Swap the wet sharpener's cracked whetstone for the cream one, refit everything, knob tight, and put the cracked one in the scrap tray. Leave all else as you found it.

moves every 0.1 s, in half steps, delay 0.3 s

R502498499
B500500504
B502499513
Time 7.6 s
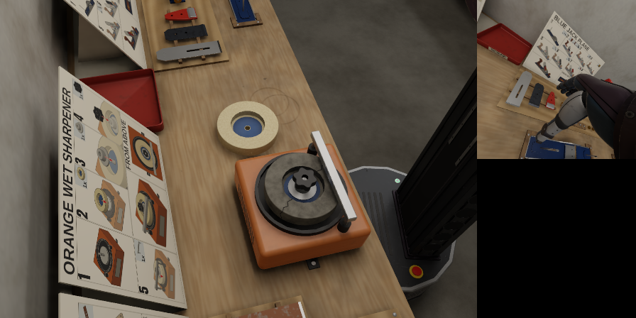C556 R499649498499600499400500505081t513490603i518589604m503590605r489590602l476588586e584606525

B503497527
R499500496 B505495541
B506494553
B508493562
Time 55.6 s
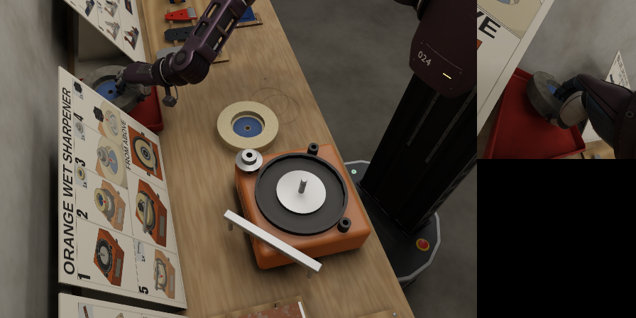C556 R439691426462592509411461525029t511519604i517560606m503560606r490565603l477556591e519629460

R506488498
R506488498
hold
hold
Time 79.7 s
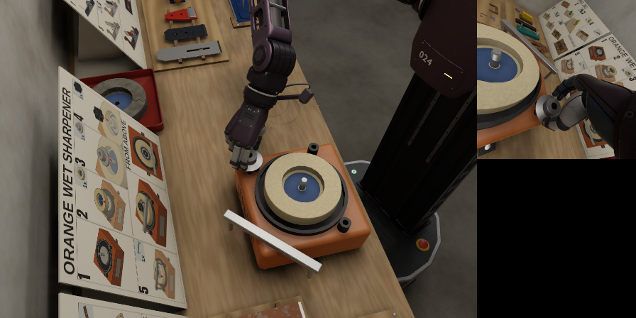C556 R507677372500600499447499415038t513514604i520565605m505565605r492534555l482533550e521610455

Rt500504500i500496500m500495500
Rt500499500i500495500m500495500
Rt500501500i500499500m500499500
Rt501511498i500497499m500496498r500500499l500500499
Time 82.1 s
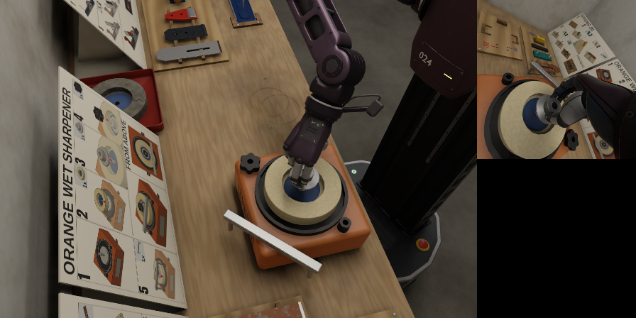C556 R533666356500600499447499415023t513521604i520557605m506557605r491535547l482535543e526601437

R506502498499500503500
R508504497499500506500
R508508497
R504512499
R504518499
R503520498
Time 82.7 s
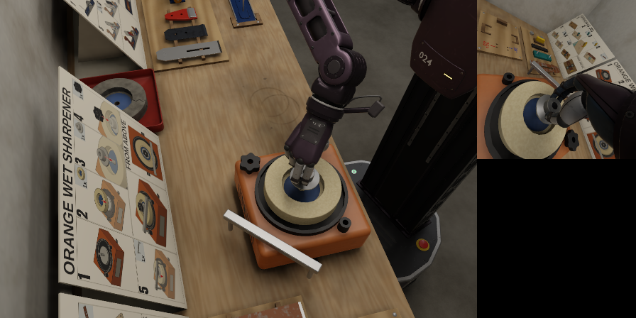C556 R533667355498600498447498415023t513521604i520557605m506557605r491536547l482535543e526601436

R503520498
R503516498
R503512498
R503510498e501500494
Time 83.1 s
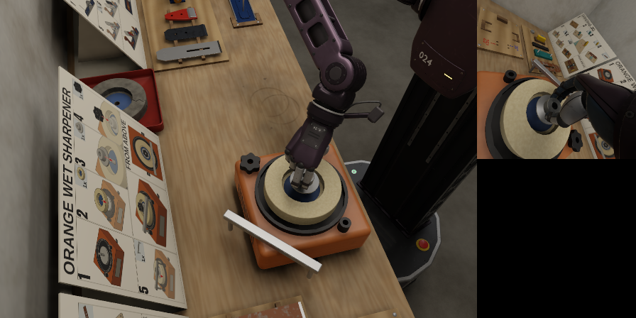C556 R533670355498600498447498415023t513521604i520557605m506557605r491536547l482535543e525604435

hold
hold
hold
R503506498
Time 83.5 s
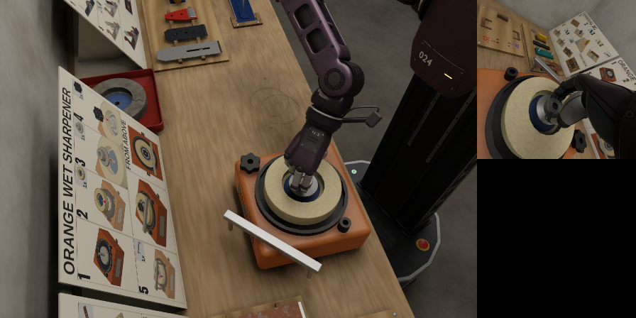C556 R533673355498600498447498415023t512521604i520556605m506557605r491536547l482535543e525604434

R502514499t503523493
R502516499
R502512499
hold
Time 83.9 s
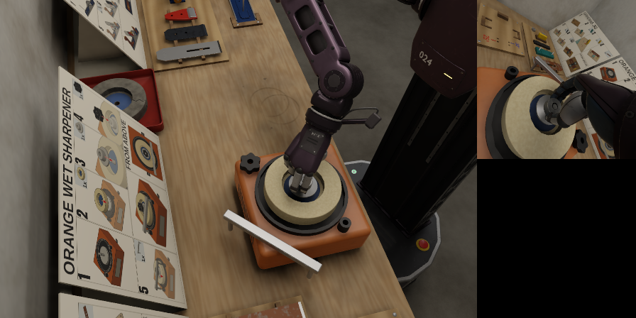C556 R533673355498600498447498415023t512521604i520556605m506557605r491536547l482535543e525604434

hold
hold
Rt502512497i499495499m500494498
Rt500499500i500499500m500499500
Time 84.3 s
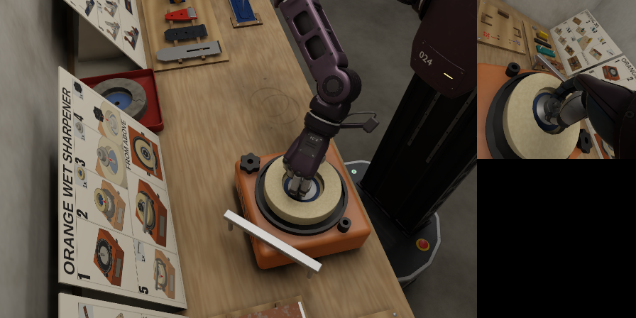C556 R533676355498600498447498415023t512521604i520556605m506557605r491536547l482535543e525606434

R504498499t500498500i500502500m500502500
R504492499t500496500i500504500m500504500
R504470499t500491500i500511500m500510500r500500501l500500501
R498450501t500489500i500512500m500512500r500497503l500498504
R475448516500504500500t500492500r500498505l500499503
R447460535502506499500t500497500r500499503l501498504
R422480549501508497500r500500502l500500503
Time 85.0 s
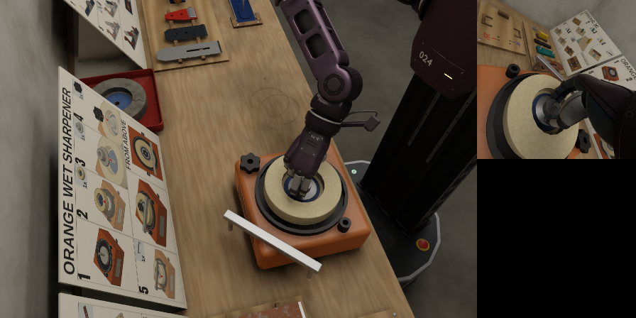C556 R533674355498600498447498415034t512515605i520562605m506562605r491536547l482535543e525605434

R410496557501508497500r500501503l500500501
R412516555501510497500l500500501e487516561
R425530547502508499500r500500503l501500501
R454540525
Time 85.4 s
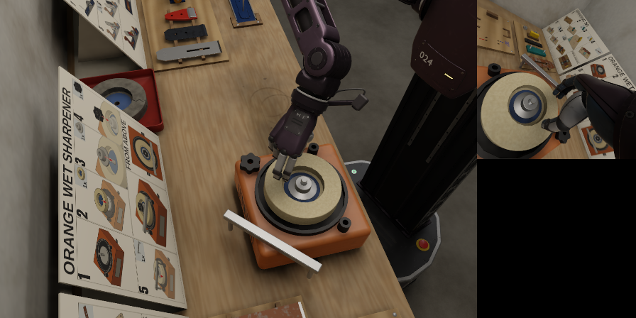C556 R524666361499600499444498417050t512508605i520570605m506571605r491534551l482533548e524601444

R482540509500502500500l500500501
R498530501
R500514500
hold
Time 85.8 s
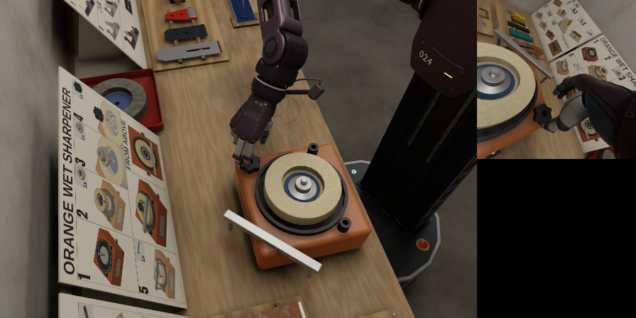C556 R508672371501600499440500420050t512508605i520570605m506571605r492534555l482534549e522607453

hold
hold
R504512499t500497500i500503500m500502500
R504524499
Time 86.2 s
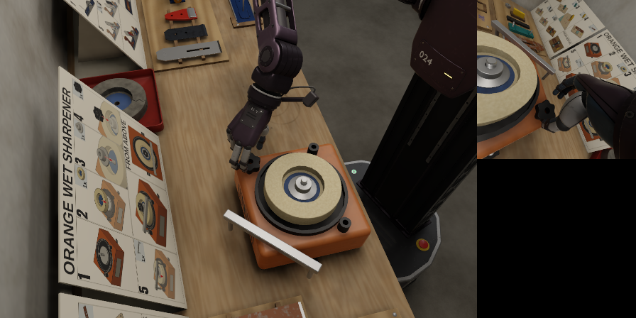C556 R508675371501600499440500420050t512508605i520570605m506571605r492534555l481533549e521608453

R503528501500498500500
R501524502
R502516503
R503510501
